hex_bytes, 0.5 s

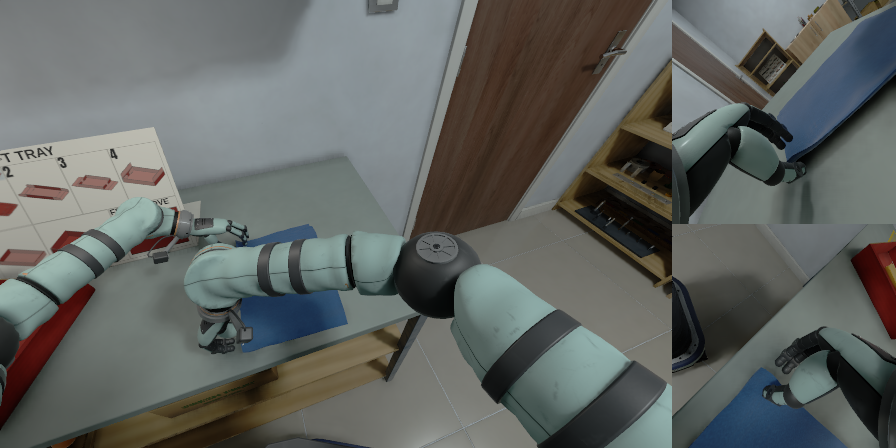R -198 507 173, 33 94 10, -89 34 -30, 27, tips 12 20 105, 18 59 105, 4 59 105. L -266 509 412, 32 94 10, -89 33 -30, 28, tips 13 -19 104, 18 -59 105, 4 -59 105. Base. Head 8 36. Camera 1315, -2 73 68, 100 2 0

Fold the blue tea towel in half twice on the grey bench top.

8027F3722800800800AC08008008008008008008008008007FC7F472A800800800AA27FE7EF7FD800800800800800800800800800800800
